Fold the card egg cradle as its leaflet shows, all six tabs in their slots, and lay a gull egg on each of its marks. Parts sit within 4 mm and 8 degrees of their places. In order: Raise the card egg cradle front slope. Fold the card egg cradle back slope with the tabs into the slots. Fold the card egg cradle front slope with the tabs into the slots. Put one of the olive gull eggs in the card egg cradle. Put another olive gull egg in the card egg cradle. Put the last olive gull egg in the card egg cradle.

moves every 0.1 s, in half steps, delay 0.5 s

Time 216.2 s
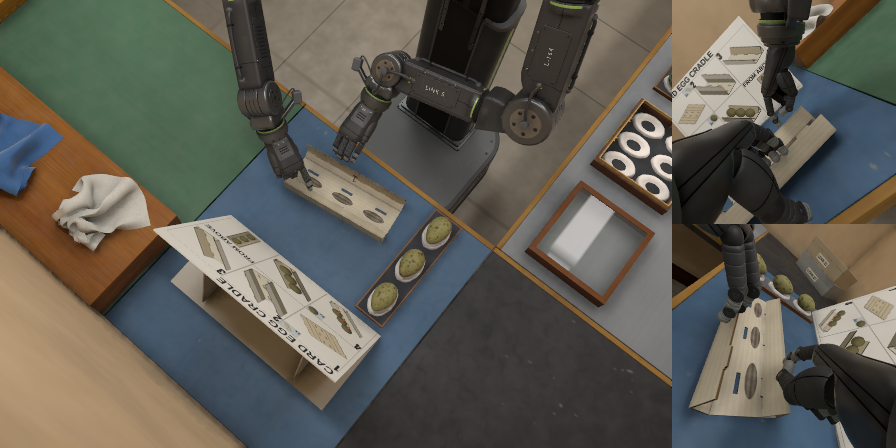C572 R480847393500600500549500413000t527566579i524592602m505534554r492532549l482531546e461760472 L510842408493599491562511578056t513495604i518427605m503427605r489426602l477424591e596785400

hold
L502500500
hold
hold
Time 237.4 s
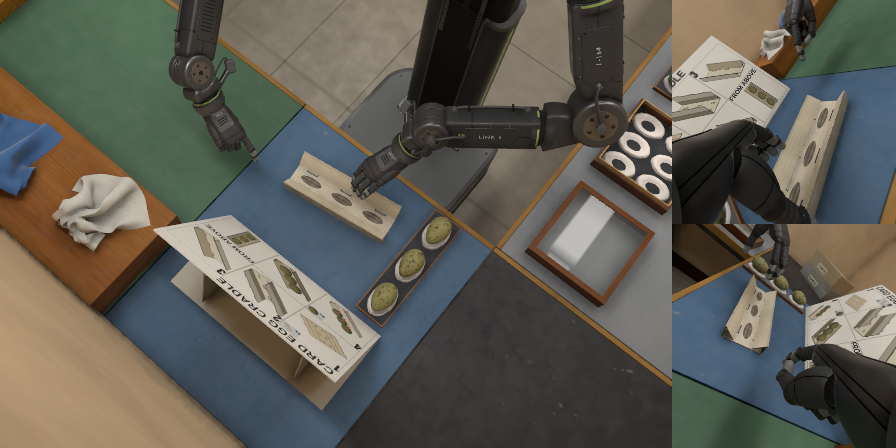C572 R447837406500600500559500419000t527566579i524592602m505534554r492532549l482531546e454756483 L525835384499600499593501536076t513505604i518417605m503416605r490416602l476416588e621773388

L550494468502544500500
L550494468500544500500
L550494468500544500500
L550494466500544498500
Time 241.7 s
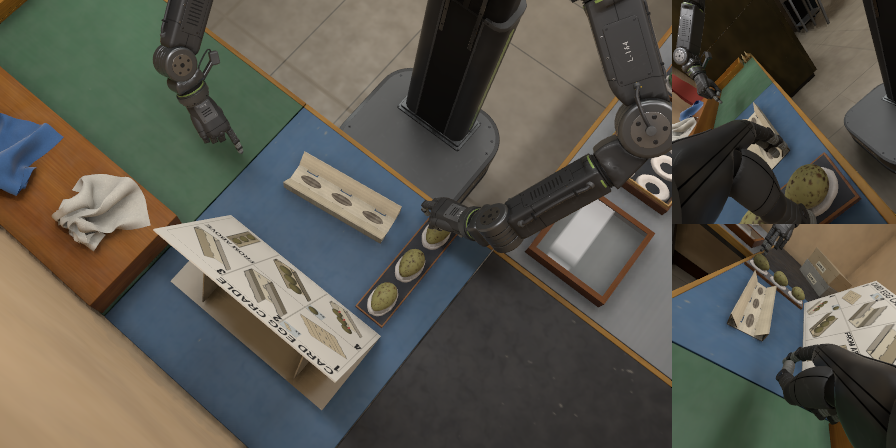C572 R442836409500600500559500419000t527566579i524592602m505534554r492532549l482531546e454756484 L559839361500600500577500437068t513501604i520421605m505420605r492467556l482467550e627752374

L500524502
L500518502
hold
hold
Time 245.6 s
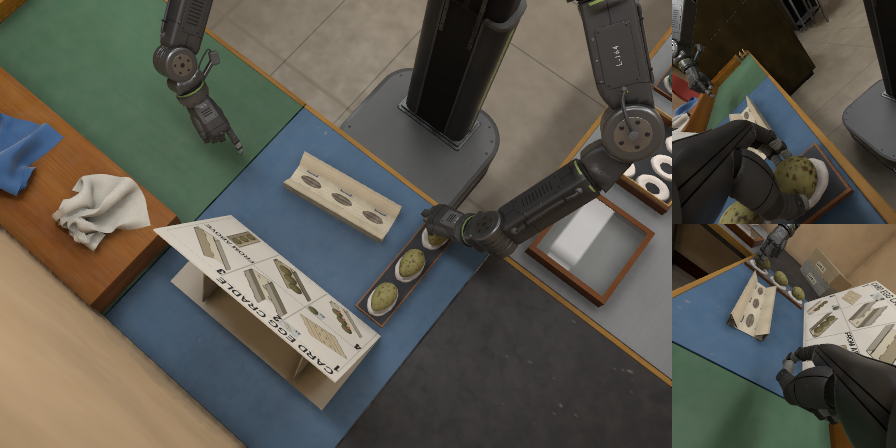C572 R442836409500600500559500419000t527566579i524592602m505534554r492532549l482531546e454756484 L559846361500600500577500436040t513488605i520436605m505436605r492465548l482466544e624756375

hold
L500496502
L500494502
L502492502
L502490502
L502488500
L502484500
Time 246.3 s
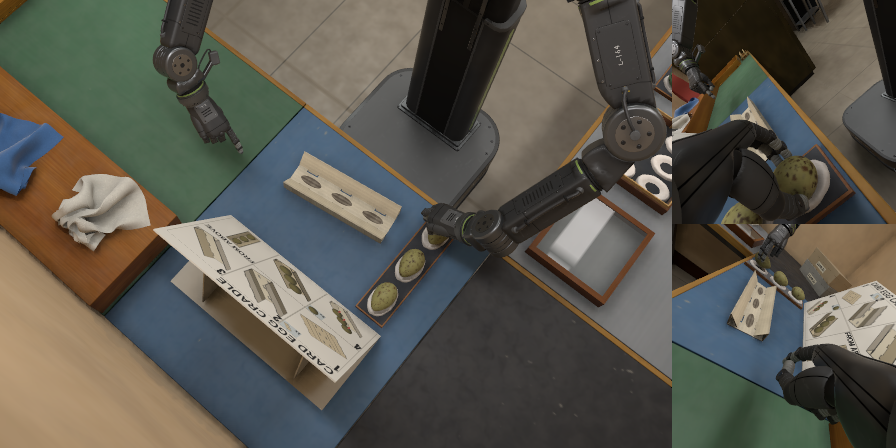C572 R442836409500600500559500419000t527566579i524592602m505534554r492532549l482531546e454756484 L559846361500600500577500436040t513488605i520436605m505436605r491465547l482465543e624756375

L500482500
L500480502
L498480506500498500500
L494478508500496500500
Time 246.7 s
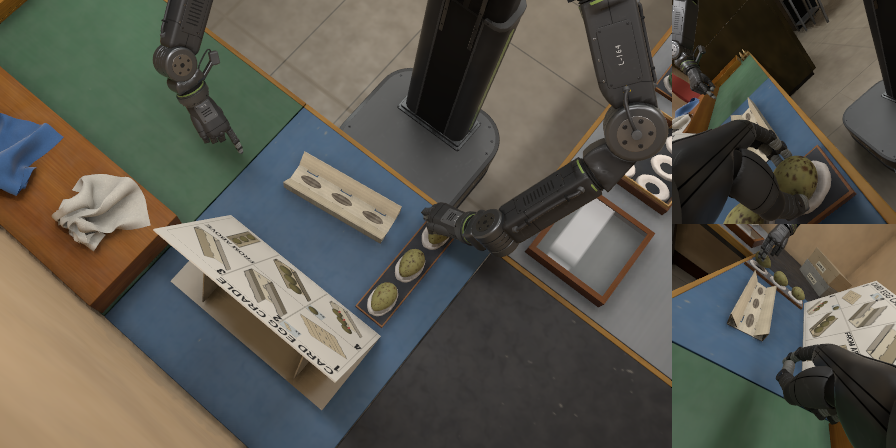C572 R442836409500600500559500419000t527566579i524592602m505534554r492532549l482531546e454756484 L559845361500600500577500436040t513488605i520436605m505436605r491465547l482465543e624755374

L490478510500492500500
L485480511500490500500
L479482511500484500500
L473484513500482500500
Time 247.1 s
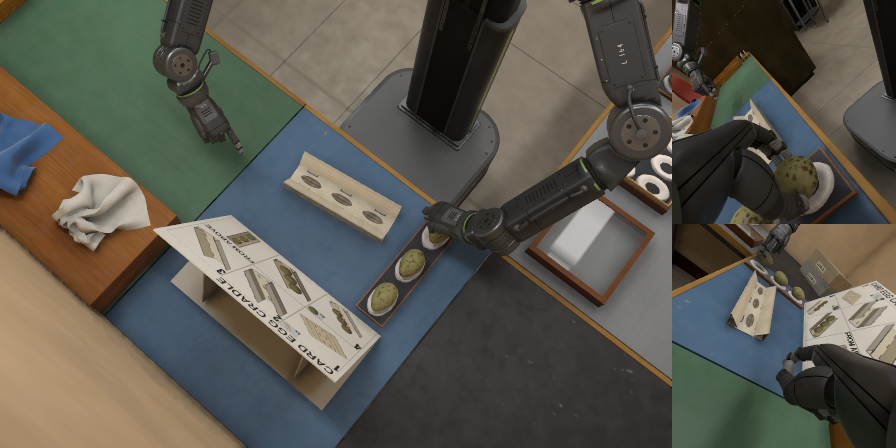C572 R442836409500600500559500419000t527566579i524592602m505534554r492532549l482531546e454756484 L559842361500600500577500437040t513488605i520436605m505436605r491465547l482465543e626753374

L465486516500476502500
L459490520500472502500
L453492522502468502500
L451494522500466500500e482498491
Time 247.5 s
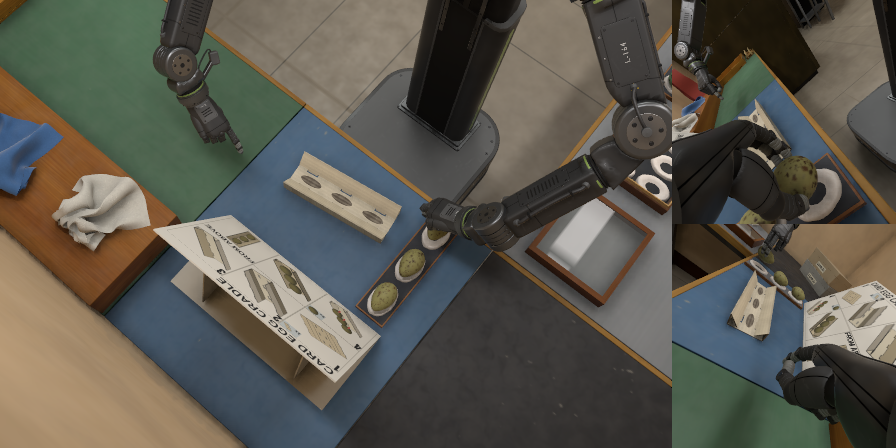C572 R442836409500600500559500419000t527566579i524592602m505534554r492532549l482531546e454756484 L557839362500600500580500440040t513488605i520436605m505436605r491465547l482465543e627752374

L449496526500462500500
L445496527500460500500
L442496531500458500500
L438496531500458502500
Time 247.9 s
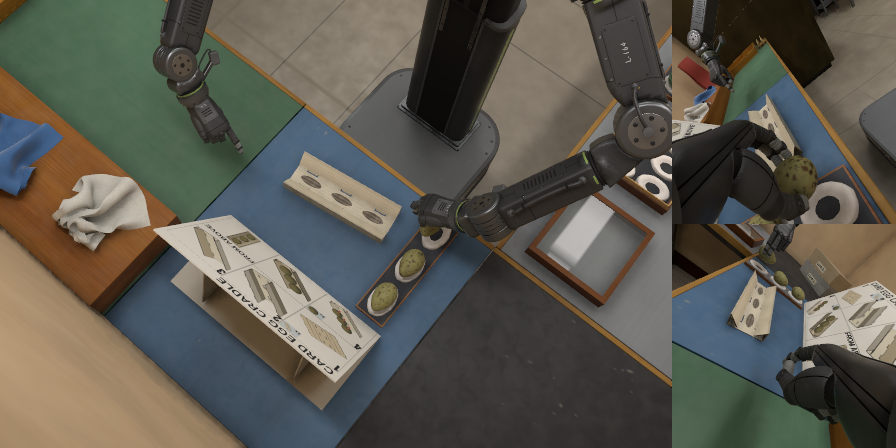C572 R442836409500600500559500419000t527566579i524592602m505534554r492532549l482531546e454756484 L551837364500600500588500452040t513488605i520436605m505436605r491465547l482465543e627752373

L434498533500454502500
L428498535500452502500
L424498534500450502500
L426500537500450502500t499490499r500499500
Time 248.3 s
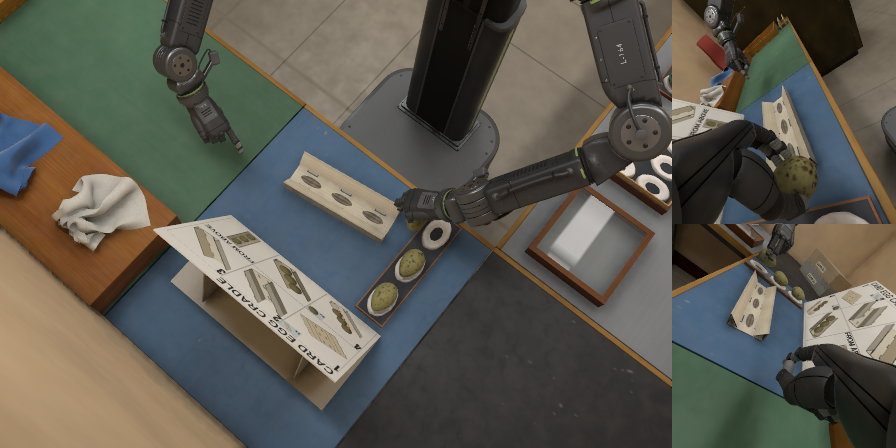C572 R442836409500600500559500419000t527566579i524592602m505534554r492532549l482531546e454756484 L543837367501600500596499471040t513488605i520436605m505436605r491465547l482465543e624751372

L428498535500448502500
L430498533500448502500
L431496529498448500500
L431496529498448500500
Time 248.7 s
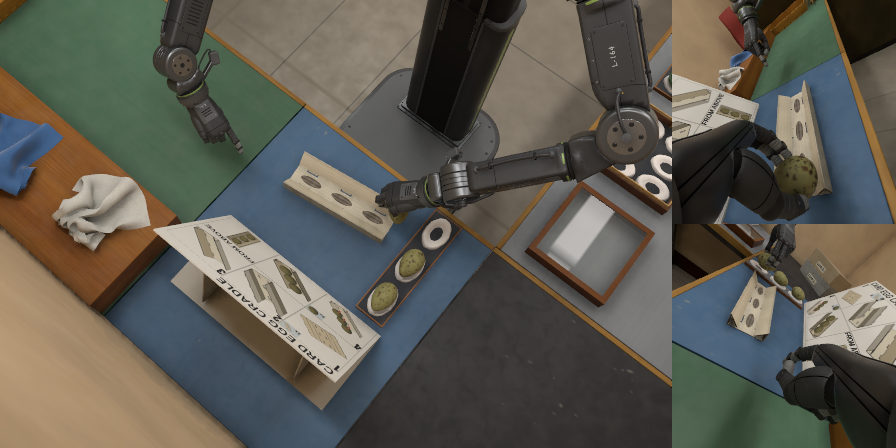C572 R442836409500600500559500419000t527566579i524592602m505534554r492532549l482531546e454756484 L532837372501600500600499494040t513488605i520436605m505436605r491465547l482465543e620756373

L428494531498448500500e438564551
L428494533498446500500e431560553
L430494533498448500500
L434498533500450500500
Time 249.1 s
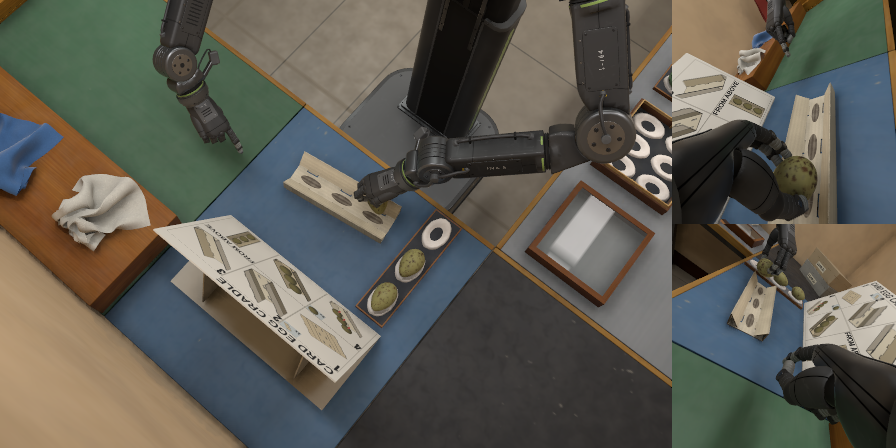C572 R442836409500600500559500419000t527566579i524592602m505534554r492532549l482531546e454756484 L521837377500600501598500520040t512488605i520436605m505436605r491464547l482465543e615767380

L440498531500454500500t501490499
L445500529500456500500
L447500528498458500500
L449500526498460500500
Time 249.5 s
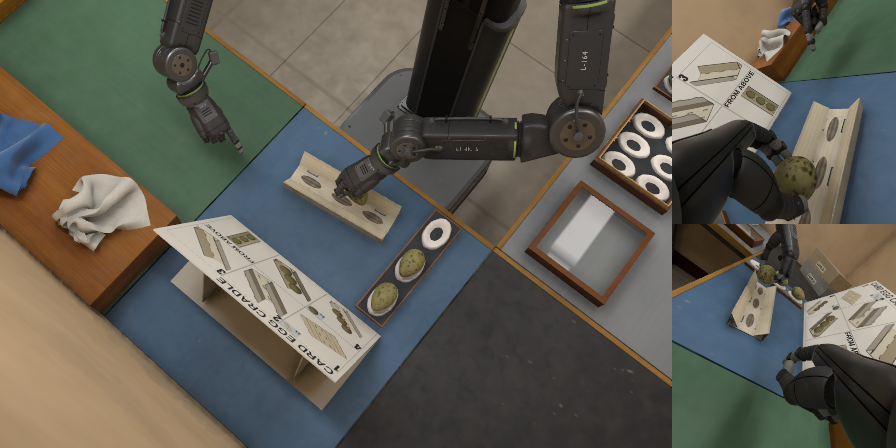C572 R441836409500600500559500419000t527566579i524592602m505534554r492532549l482531546e454756484 L510837382500600500589500545040t512488605i520436605m505436605r491464547l482465543e605776387

L451500526498464500500
L455500524500466500500
L459502522500470500500
L465506520500474500500
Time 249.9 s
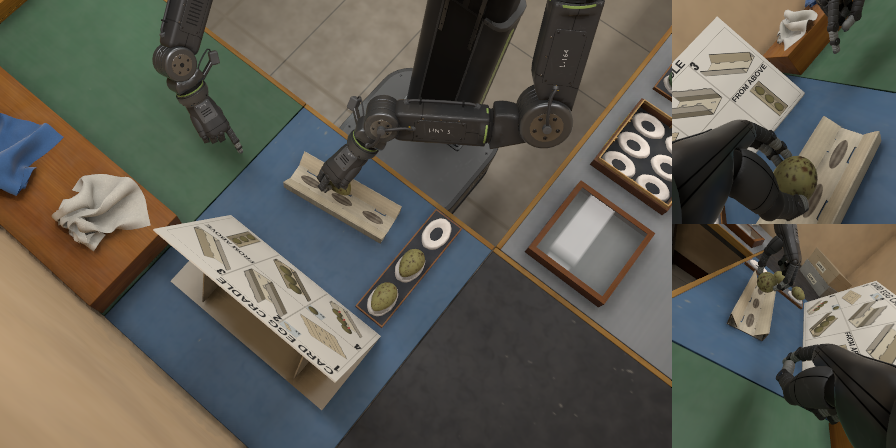C572 R441836409500600500559500419000t527566579i524592602m505534554r492532549l482531546e454756484 L501836386500600501576500565040t513488605i520436605m505436605r491464547l482465543e594782395

L471510517500478500500
L477512515500482500500
L484516509500486500500
L490518506
